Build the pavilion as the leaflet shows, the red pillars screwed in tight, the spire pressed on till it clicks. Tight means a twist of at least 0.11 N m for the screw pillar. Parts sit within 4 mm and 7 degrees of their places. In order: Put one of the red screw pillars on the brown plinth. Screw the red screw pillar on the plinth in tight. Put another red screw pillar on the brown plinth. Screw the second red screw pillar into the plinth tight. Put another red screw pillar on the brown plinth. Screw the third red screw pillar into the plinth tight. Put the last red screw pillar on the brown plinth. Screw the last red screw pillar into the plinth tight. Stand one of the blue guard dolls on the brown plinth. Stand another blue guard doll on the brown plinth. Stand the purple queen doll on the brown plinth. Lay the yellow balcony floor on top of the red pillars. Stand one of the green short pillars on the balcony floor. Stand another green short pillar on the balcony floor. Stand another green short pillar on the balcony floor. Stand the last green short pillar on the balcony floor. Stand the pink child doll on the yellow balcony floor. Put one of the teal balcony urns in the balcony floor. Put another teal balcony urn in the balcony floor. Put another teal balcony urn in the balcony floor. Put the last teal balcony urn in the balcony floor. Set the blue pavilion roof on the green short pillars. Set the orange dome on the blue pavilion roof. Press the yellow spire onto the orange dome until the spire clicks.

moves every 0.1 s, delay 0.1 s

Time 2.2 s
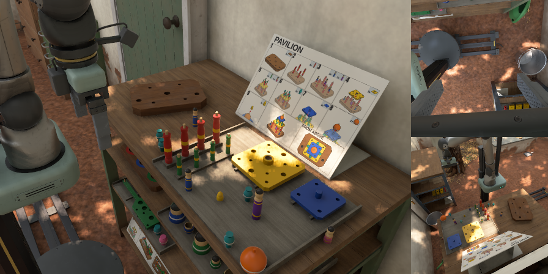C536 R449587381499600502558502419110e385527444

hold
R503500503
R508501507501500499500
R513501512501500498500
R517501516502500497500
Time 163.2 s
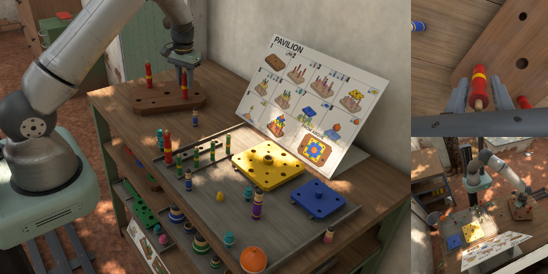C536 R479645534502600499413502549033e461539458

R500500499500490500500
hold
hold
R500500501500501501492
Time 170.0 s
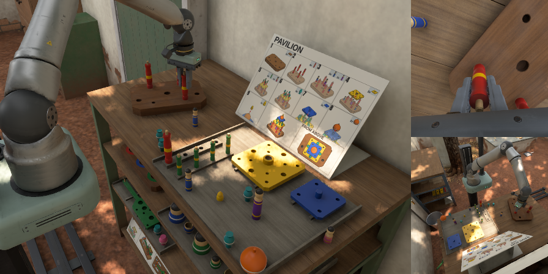C536 R479646534502600499414502550021e412545489

R500500500500504500500
R500500500500503500500
R500500500500502500500
R500500500500502500500
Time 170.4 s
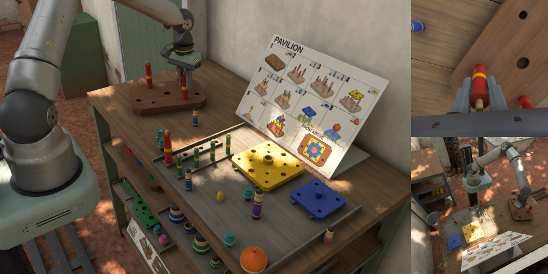C536 R479646534502600499416502555021e412545490

hold
R500500500500502500500
hold
hold
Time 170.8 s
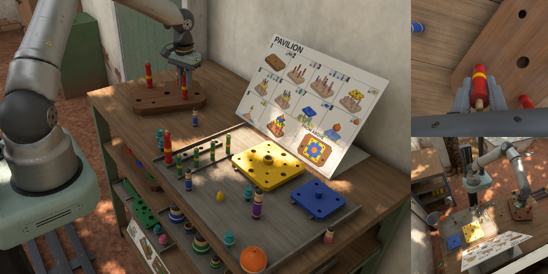C536 R479646534502600499417502556021e412545490

R500500500500501500500
R500500500500502500500
hold
R500500499500502500500
hold
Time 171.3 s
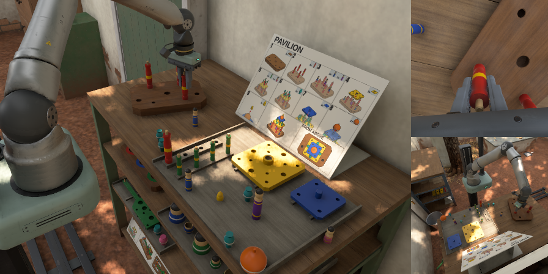C536 R479646534502600499418502557021e412545490

R500500499500502500500
hold
hold
R500501499500501500500
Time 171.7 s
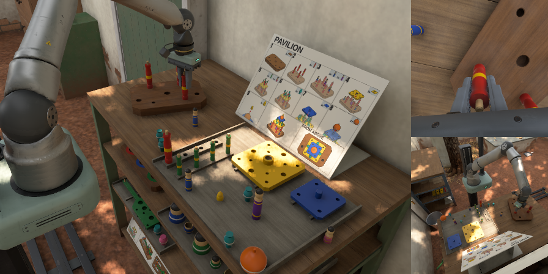C536 R479646534502600499419502559021e411545490

R499501499500502500500
hold
R499501500500502500500
hold
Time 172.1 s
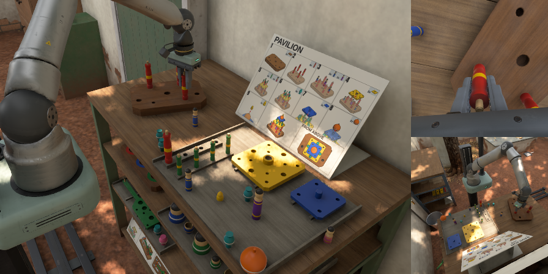C536 R479646534502600499420502560021e411545490

R500501500500502500500
hold
hold
R500501500500501500521
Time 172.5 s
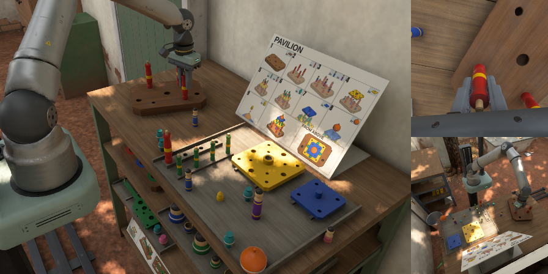C536 R479646534502600499421502561021e411546490

hold
hold
hold
R500499500
hold
